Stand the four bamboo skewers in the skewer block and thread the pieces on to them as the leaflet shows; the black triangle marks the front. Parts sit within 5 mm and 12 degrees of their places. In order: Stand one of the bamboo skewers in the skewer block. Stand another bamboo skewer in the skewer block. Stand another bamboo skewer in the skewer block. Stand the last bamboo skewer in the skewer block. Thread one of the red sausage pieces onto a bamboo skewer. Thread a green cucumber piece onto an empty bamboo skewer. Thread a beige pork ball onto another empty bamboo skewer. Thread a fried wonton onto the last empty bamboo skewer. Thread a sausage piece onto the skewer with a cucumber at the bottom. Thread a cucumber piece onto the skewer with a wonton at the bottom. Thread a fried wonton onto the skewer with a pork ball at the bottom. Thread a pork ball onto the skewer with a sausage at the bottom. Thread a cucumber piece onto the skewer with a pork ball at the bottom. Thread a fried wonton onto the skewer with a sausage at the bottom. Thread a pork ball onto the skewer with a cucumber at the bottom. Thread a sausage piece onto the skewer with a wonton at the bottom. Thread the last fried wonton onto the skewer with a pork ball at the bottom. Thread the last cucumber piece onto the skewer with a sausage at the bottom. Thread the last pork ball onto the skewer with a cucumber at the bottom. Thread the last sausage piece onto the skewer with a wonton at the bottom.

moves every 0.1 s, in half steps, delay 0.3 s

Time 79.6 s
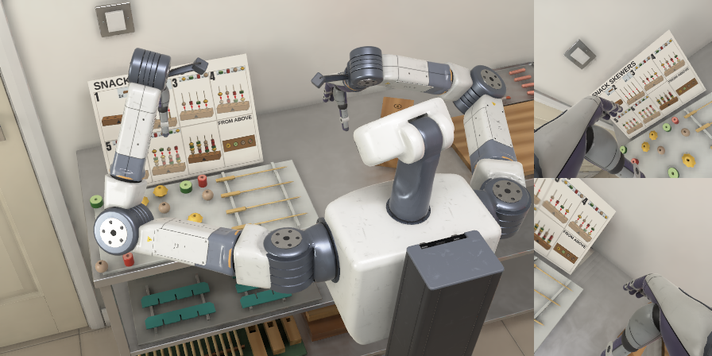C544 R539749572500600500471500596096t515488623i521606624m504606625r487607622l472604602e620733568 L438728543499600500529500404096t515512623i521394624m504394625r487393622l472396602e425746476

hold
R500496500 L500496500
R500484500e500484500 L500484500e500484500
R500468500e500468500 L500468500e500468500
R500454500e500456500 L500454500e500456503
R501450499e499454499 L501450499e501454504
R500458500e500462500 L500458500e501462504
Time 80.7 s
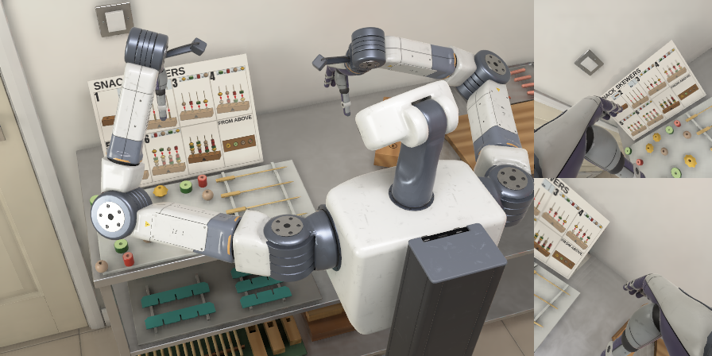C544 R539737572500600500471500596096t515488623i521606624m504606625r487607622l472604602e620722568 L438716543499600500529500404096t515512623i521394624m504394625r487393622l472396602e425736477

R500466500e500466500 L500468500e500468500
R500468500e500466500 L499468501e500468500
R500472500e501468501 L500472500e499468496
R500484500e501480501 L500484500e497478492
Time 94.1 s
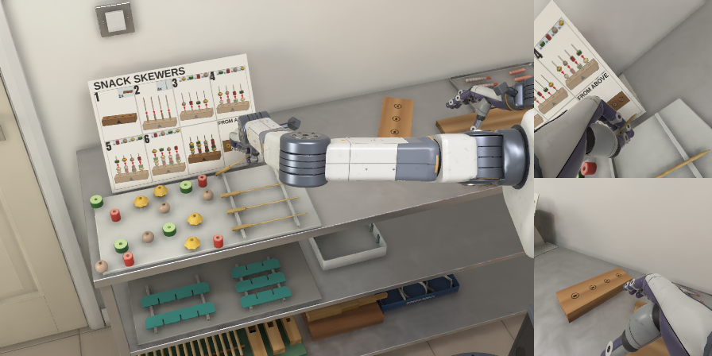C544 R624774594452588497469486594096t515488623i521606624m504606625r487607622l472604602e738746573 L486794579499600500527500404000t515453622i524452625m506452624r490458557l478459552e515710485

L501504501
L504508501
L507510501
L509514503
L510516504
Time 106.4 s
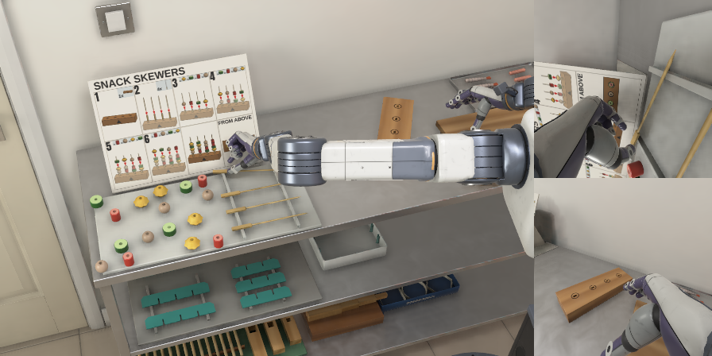C544 R624774594452588497469486594096t515488623i521606624m504606625r487607622l472604602e738745572 L472802580429571497503500400012t515472625i515433625m506457575r490459566l479461559e514716492

Lt501491497i501509497m500500498r500500499l500500499
Lt499503501i499497501m500500501r500500501l500501500
L501500501t499502501i499498501m500500501
Lr500500501l501500501
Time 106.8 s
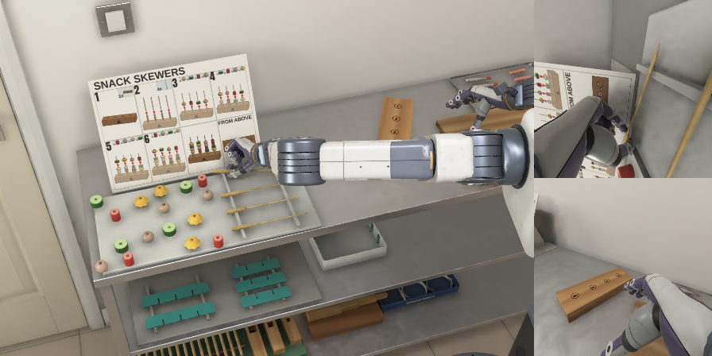C544 R624774594452588497469486594096t515488623i521606624m504606625r487607622l472604602e738745572 L471806580429570497503500400006t515469624i516438625m506457574r490460566l479461559e514718493

hold
hold
L497500500
L494502500
hold
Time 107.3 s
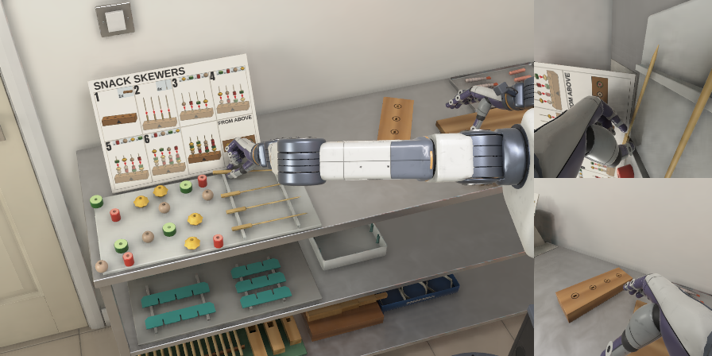C544 R624774594452588497469486594096t515488623i521606624m504606625r487607622l472604602e738745572 L471806580429570497503500400009t515470625i515436626m506457574r490460566l479461560e514718493

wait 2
Lt501494500i501506500
hold
Lt501493500i501506500
Lt500494500i501506500
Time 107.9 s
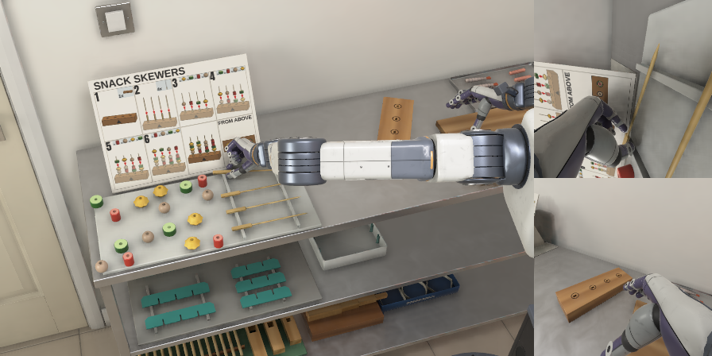C544 R624774594452588497469486594096t515488623i521606624m504606625r487607622l472604602e738745572 L471806580429570497503500400009t515470625i515436626m506457574r490460566l479461560e514718494

Lt500494500i501506500
Lt500496498i500504498r500500499
Lt501491496i501508496m500500497r500500497l500500498
Lt501490496i501509496l500500497
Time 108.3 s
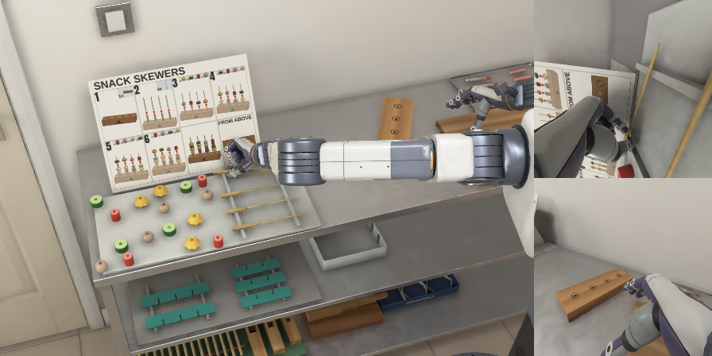C544 R624774594452588497469486594096t515488623i521606624m504606625r487607622l472604602e738745572 L471806580429570497503500400001t515465625i516442626m506457574r490460566l479461560e514718494

Lt501489497i502509497m500500497r500500497
Lt501490497m500500497r500500497l501500497
Lm500500497r500500497
hold
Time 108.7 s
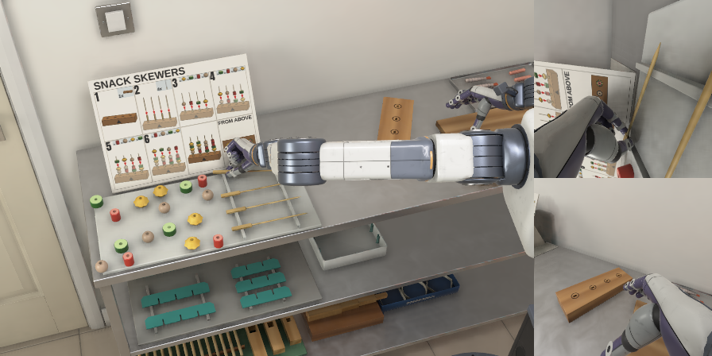C544 R624774594452588497469486594096t515488623i521606624m504606625r487607622l472604602e738745572 L471806580429570497503500400000t515464624i516444625m506457572r490460564l479461558e514718494

Li501510497m500500497r500500497l500500498
L500498500
L500494500m500500497r500499497l500499498
L499488501
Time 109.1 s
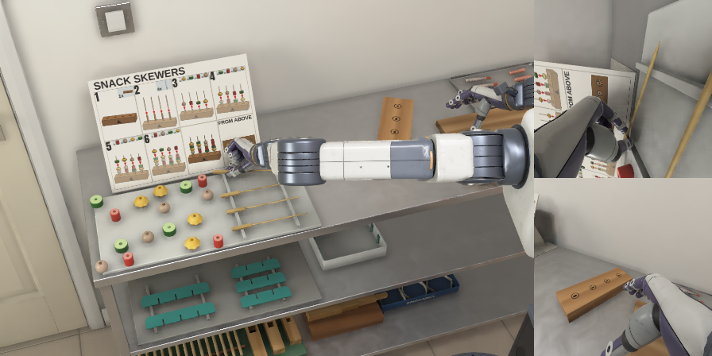C544 R624774594452588497469486594096t515488623i521606624m504606625r487607622l472604602e738745572 L471806580429570497503500400000t515463624i517443626m506457569r490460561l479461555e514718494

L501482501m500500497r500499498l500499498
L503478500
L501474499
L501472499m500499498r500499499l500499499
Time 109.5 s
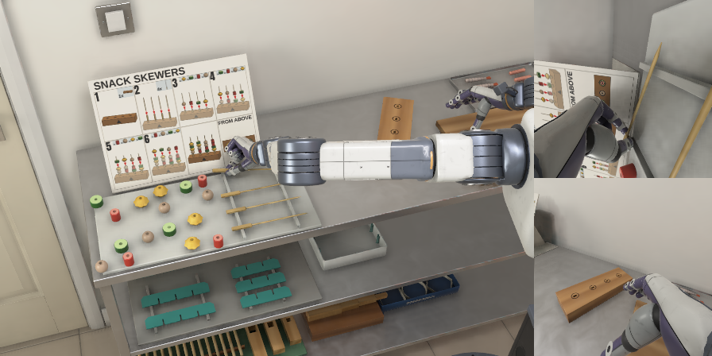C544 R624774594452588497469486594096t515488623i521606624m504606625r487607622l472604602e738745572 L471804580429571497503500400000t515463624i516443626m506456566r490459558l479460553e514718493

L508472500
L511474500
L513478498r499498499
L513482498
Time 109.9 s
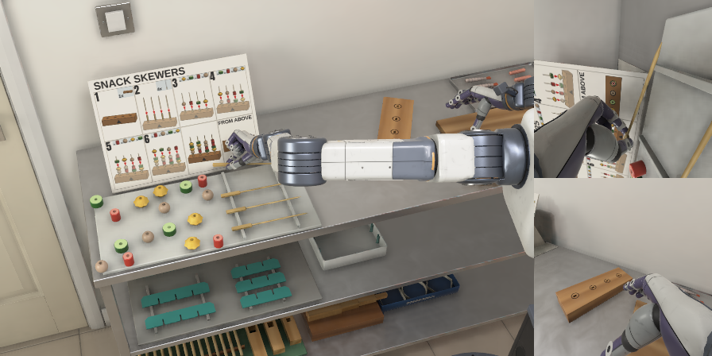C544 R624774594452588497469486594096t515488623i521606624m504606625r487607622l472604602e738745572 L471798580429570497503500400000t515463624i516443626m506456563r490459556l478459551e514715491

L511488500
L506494500
hold
L500500500
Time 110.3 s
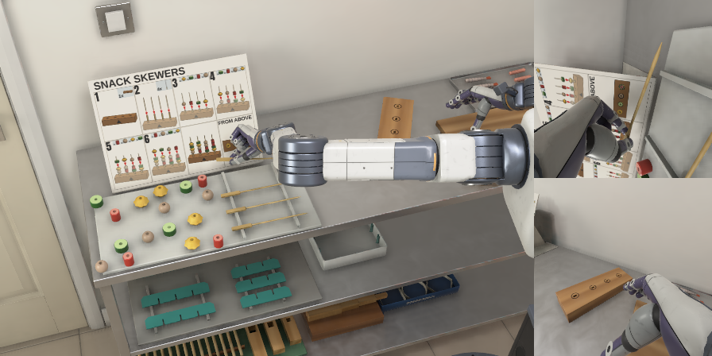C544 R624774594452588497469486594096t515488623i521606624m504606625r487607622l472604602e738745572 L474794580429570498503500400000t515463624i516443626m506455562r490457556l478458551e514713488

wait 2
L510494504501500496500
L523488508500500489500
L537480514501502482500
L551474519501504476500
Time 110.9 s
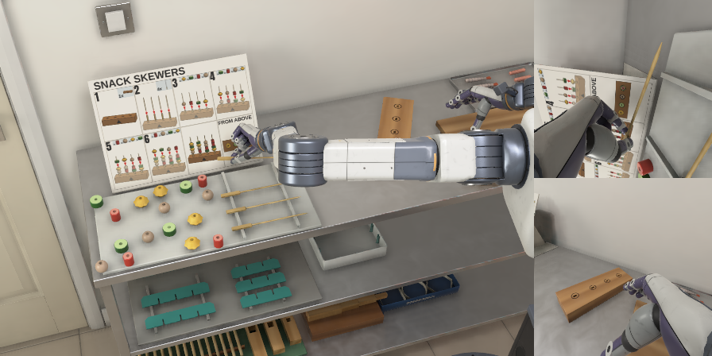C544 R624774594452588497469486594096t515488623i521606624m504606625r487607622l472604602e738745572 L475793580429571497503500400000t515463624i516443626m506455562r490457556l478458551e514713488

L561470523501504470500t502491497
L567468526500504466500
L570466529500504466500
L570470529500504466500
